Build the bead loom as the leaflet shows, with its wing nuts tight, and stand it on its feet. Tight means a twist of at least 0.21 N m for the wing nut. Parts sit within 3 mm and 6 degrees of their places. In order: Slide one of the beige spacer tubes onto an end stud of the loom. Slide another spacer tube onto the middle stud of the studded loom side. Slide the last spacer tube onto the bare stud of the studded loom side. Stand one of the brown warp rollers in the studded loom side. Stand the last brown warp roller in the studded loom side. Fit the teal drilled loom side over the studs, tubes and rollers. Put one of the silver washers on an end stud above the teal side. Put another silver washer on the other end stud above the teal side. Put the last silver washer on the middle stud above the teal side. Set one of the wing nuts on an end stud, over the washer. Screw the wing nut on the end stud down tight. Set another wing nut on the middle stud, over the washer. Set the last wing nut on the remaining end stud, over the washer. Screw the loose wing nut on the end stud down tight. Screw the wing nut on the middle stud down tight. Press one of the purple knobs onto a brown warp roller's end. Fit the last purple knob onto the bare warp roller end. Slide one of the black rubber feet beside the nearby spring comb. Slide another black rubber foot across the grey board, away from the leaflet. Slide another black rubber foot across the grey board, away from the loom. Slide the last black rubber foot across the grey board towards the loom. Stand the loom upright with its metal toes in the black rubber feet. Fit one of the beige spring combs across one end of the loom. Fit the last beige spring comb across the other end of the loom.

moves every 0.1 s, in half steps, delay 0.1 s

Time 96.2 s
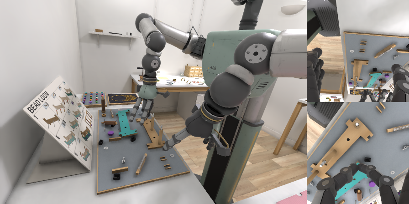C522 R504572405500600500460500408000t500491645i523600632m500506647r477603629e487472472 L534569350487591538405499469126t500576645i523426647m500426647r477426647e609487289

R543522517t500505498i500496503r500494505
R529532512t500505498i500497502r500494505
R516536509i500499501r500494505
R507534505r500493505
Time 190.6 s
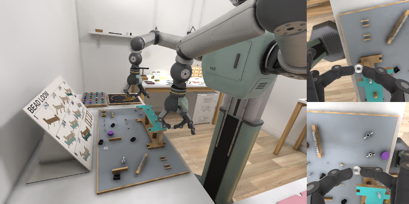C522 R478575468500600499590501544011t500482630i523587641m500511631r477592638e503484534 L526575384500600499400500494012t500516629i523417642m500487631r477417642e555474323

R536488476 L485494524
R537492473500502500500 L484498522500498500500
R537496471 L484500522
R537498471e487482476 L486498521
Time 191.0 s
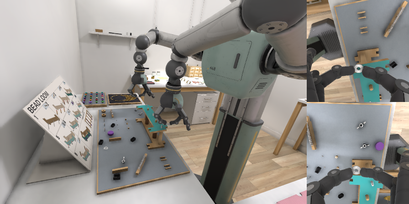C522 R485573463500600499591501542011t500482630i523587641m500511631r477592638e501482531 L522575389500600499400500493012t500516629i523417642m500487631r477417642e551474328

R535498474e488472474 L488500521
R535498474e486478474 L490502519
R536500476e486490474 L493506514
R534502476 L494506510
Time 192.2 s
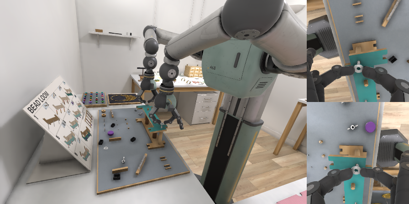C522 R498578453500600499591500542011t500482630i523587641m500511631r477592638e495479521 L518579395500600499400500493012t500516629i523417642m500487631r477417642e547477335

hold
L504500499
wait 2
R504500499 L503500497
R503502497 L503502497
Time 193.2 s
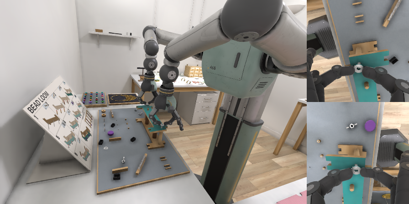C522 R498580453500600499591500542011t500482630i523587641m500511631r477592638e494480520 L518581395500600499400500493012t500516629i523417642m500487631r477417642e546478335

hold
R504500499
R502502500 L502500498
R502504500 L502504498
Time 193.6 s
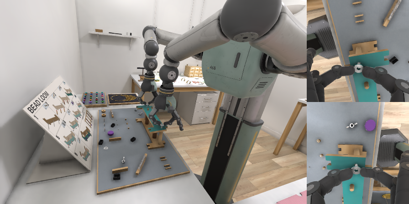C522 R498580453500600499591501542011t500482630i523587641m500511631r477592638e494480520 L518581395500600499400500493012t500516629i523417642m500487631r477417642e546478335

R502504500 L504506499
R504506499 L504506499
R504508499 L502506500
R502510500 L502504500
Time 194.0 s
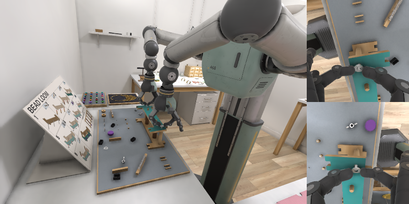C522 R498580453500600499591501542011t500482629i523587641m500511630r477592638e494480520 L518582395500600499400500493011t500516629i523417642m500487631r477417642e546479335

R502510500 L502504500
R502510502 L502504500
R502508502t500504499i500504497m500494498 L502504500
Rt500502499i500505496m500496499r500501499
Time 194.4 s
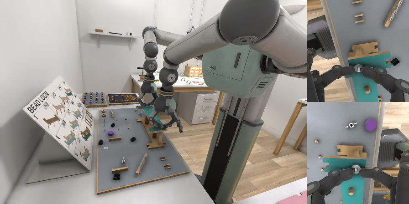C522 R498582453500600499591500542009t500483629i523587641m500510630r477592638e494481519 L518583395500600499400500493011t500516629i523417642m500487631r477417642e546479335

Ri500507495r500502499
Rt500503498m500495498
Ri500506496r500501499 L502498500
Rt500504498i500503498m500495497r500499500
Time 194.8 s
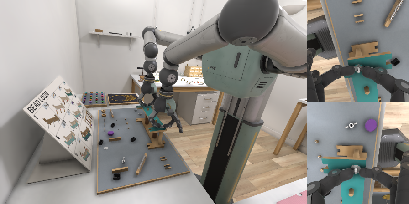C522 R498582453500600499591501542009t500483629i523590640m500510631r477594637e494481519 L518583395500600499400500493011t500516629i523417642m500487631r477417642e546480335

Rt500502499i500501499m500497499r500501499 Lt500498499m500503499
Rt500499500i500498501m500499500 Lt500501500m500501500
Rm500501500 Lm500499500
Ri500499501
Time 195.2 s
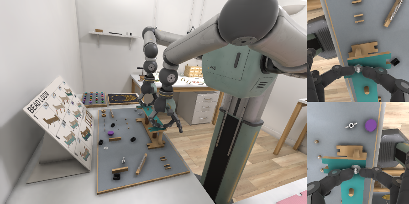C522 R498582453500600499591500542009t500483629i523591638m500510631r477590640e494481519 L517583395500600499400500493011t500516629i523417642m500487631r477417642e546480335

Rt500498500m500502500 Lt500502500m500498500
Rt500498500m500502500 Lt500504500i500492495m500495500r500492495
Rt500494500i500500501m500506500r500505497 Lt500507500i500488493m500492500r500488493
Rt500492500i500506496m500510500r500509494 Li500488492r500488492
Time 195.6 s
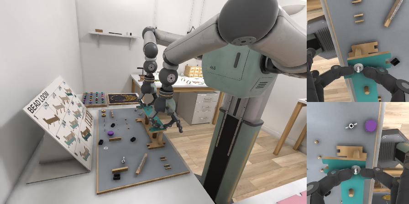C522 R498582453500600499591500542013t500481629i523590639m500512631r477590639e494481520 L517583395500600499400500493017t500519629i523414640m500484631r477414640e546480335

Rt500494500m500510500 Lt500504500i500490493m500495500r500490493
Rt500498500i500505496r500508493 Li500491493r500491493
Ri500504497m500503500r500504496 Li500494495r500494495
Rt500501500i500504497r500504497 Li500496497r500496497
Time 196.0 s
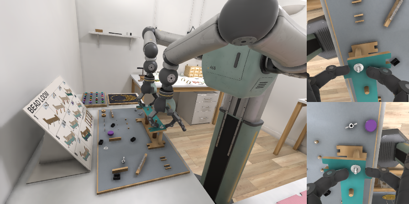C522 R498582453500600499591500542029t500475629i523593637m500522631r477597634e494481520 L517583395500600499400500493028t500524629i523400631m500478631r477400631e546480335

Rr500503498
Ri500504496 Li500499499r500499499
Ri500504496r500504496
Rr500504497
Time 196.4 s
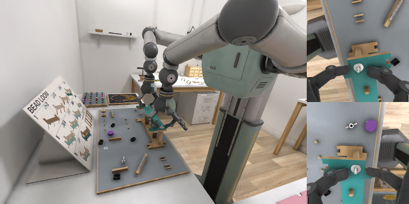C522 R498582453500600499591500542028t500476629i523597634m500522631r477599632e494481520 L517583395500600499400500493029t500524629i523398630m500478631r477398630e546480335

R504494499 L504492499
R502488498 L504484499
R502478500 L502474498
R500470502 L501466496
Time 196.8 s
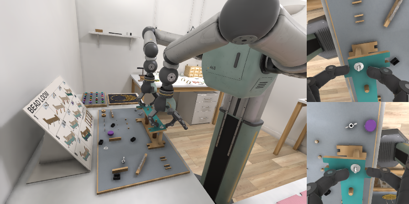C522 R498581453500600499591500542028t500476629i523596635m500522631r477602629e494480520 L518581395500600499400500493029t500524629i523398629m500478631r477398629e546478334

R501464504 L499464496
R499464506 L497470497
R499468506e510482508 L495480497
R499476504 Le503490503
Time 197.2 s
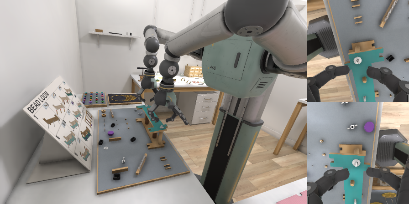C522 R498575454500600499591501542028t500476629i523596635m500522631r477602629e496478522 L517575395500600499400500493029t500524629i523398629m500478631r477398629e548475334

R498484502 L502498498
hold
R502496500
hold
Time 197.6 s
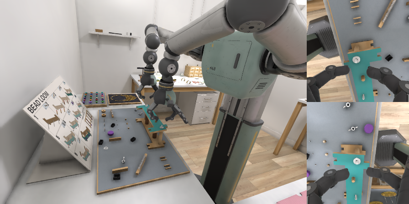C522 R497571455500600499591500542028t500476629i523596635m500522631r477602629e498476524 L516574394500600499400500493029t500524629i523398629m500478631r477398629e548473334

hold
Rt500498502i500504497m500502502
Rt500488511m500513510
Rt500471517m500532517
Rt500459515i500504496m500540514
Rt500462507i500504497m500535506
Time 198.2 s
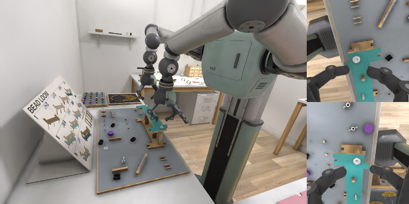C522 R497571455500600499591500542066t500459643i523599632m500543645r477602629e498476524 L516574394500600499400500493029t500524629i523398629m500478631r477398629e548473334

Rt500473500m500523499
Rt500485497
hold
hold
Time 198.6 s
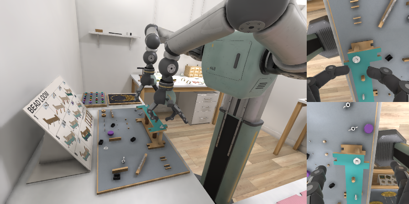C522 R497571455500600499591500542126t500427646i523602630m500572647r477602629e498476524 L516574394500600499400500493029t500524629i523398629m500478631r477398629e548473334

hold
hold
hold
hold
